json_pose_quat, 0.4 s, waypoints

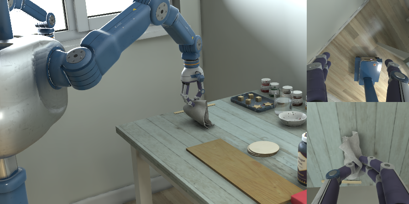R 619 -413 96, 1 0 -100, -71 71 -1, 0, tips 0 -4 145, 12 10 144, -12 8 147. L 659 225 187, 0 0 -100, 0 -100 0, 126, tips 0 75 145, 12 -74 147, -12 -74 147. Camera -1117 -874 759, 88 32 -34, 31 -95 -8
{"right": {"position": [0.619, -0.413, 0.096], "rotation": [0.003, -0.383, 0.924, -0.004], "gripper": 0.000, "thumb": [0.000, -0.004, 0.145], "index": [0.012, 0.010, 0.144], "middle": [-0.012, 0.008, 0.147]}, "left": {"position": [0.659, 0.225, 0.187], "rotation": [0.001, -1.000, -0.001, 0.001], "gripper": 0.126, "thumb": [0.000, 0.075, 0.145], "index": [0.012, -0.074, 0.147], "middle": [-0.012, -0.074, 0.147]}}

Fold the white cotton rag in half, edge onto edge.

{"right": {"position": [0.610, -0.403, 0.095], "rotation": [0.004, -0.381, 0.925, -0.004], "thumb": [0.000, 0.016, 0.133], "index": [0.012, 0.003, 0.140], "middle": [-0.012, -0.012, 0.138]}, "left": {"position": [0.660, 0.225, 0.187], "rotation": [0.001, -1.000, -0.001, 0.000]}}
